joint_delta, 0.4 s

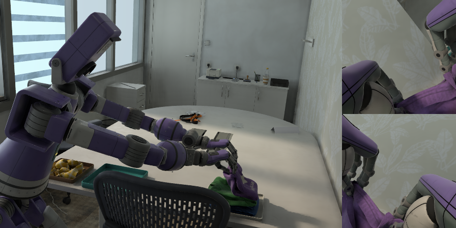R joints 95 -4 -94 44 -17 -40 104, 752 103 189, 67 12 -73, 72 13 68, 2, tips 17 36 125, 22 52 126, 4 54 126, -13 47 122. L joints 84 33 -66 53 59 1 7, 778 206 188, 65 -20 -73, -70 22 -68, 2, tips 17 -38 124, 19 -55 125, 8 -54 128, -13 -48 122. Torso joints 435. Base. Camera 438 -1259 782, 3 97 -26, 100 -2 6

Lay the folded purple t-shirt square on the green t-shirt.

R488497502509511482486498t503533485i496477489m500488494r500500500 L504515460507512515516498t502470486i500517492m497514493r500500499 B500500500
